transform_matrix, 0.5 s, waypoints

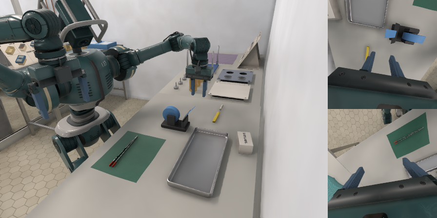R 390 -262 1186, 0 0 -100, 0 100 0, 110. L 491 274 1044, 0 -1 -100, -98 -22 0, 40. Base. Camera 933 -485 1440, -57 67 -48, 77 63 -5
right matrix: -1.000 0.000 0.000 0.390 0.000 1.000 0.001 -0.262 0.000 0.001 -1.000 1.186; gripper: 0.110
left matrix: 0.217 -0.976 -0.004 0.491 -0.976 -0.217 -0.006 0.274 0.005 0.005 -1.000 1.044; gripper: 0.040
base: 0.000 0.000 0.000

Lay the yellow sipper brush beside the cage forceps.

right matrix: -1.000 0.000 0.000 0.390 0.000 1.000 0.000 -0.262 0.000 0.000 -1.000 1.186
left matrix: 0.217 -0.976 -0.001 0.526 -0.976 -0.217 -0.002 0.366 0.002 0.001 -1.000 1.009
